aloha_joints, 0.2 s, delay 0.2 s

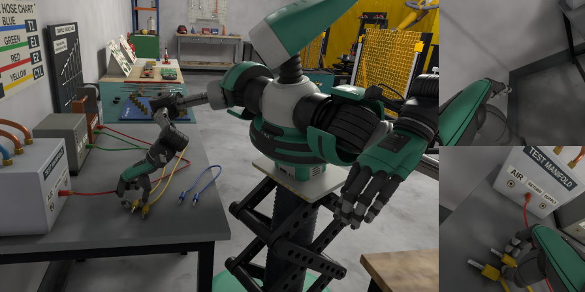R joints 80 41 -81 119 35 -101 104, 500 -116 15, 3 3 -100, 85 -52 1, 24, tips 15 28 124, 24 67 126, 6 67 125, -10 40 66, -21 39 60. L joints 135 132 -73 143 102 -96 12, 260 402 232, 0 0 -100, -100 0 0, 96, tips 15 12 123, 21 -106 124, 4 -106 125, -13 -107 122, -28 -104 102. Torso joints 176. Base. Camera 733 667 520, -50 -78 -38, -85 52 5
[2.350, 2.295, -1.279, 2.494, 1.788, -1.668, 0.218, 1.00, 0.015, 0.012, 0.123, 0.021, -0.106, 0.124, 0.004, -0.106, 0.125, -0.013, -0.107, 0.122, -0.028, -0.104, 0.102, 1.398, 0.721, -1.421, 2.085, 0.618, -1.765, 1.815, 0.25, 0.015, 0.028, 0.124, 0.024, 0.067, 0.126, 0.006, 0.067, 0.125, -0.010, 0.040, 0.066, -0.021, 0.039, 0.060, 0.176, 0.000, 0.000, 0.000]

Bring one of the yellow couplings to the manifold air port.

[2.349, 2.293, -1.279, 2.493, 1.788, -1.668, 0.219, 1.00, 0.015, 0.012, 0.123, 0.021, -0.106, 0.124, 0.004, -0.106, 0.125, -0.013, -0.107, 0.122, -0.028, -0.104, 0.102, 1.395, 0.720, -1.424, 2.081, 0.611, -1.762, 1.815, 0.22, 0.015, 0.029, 0.124, 0.024, 0.062, 0.125, 0.006, 0.064, 0.125, -0.010, 0.040, 0.066, -0.022, 0.039, 0.059, 0.176, 0.000, 0.000, 0.000]
